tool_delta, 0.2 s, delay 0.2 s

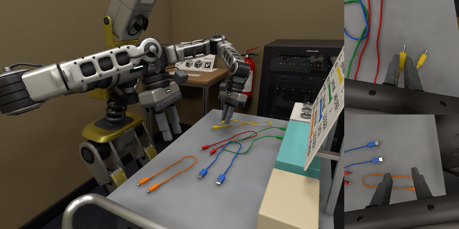R -7 264 547, 25 96 -15, -51 0 -86, 36. L 209 383 899, -26 96 -14, -50 0 87, 11. Base. Camera 1292, -1 37 93, 100 3 0

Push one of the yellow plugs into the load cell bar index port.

R500500500500500500500 L486492491509500471489 B500500500
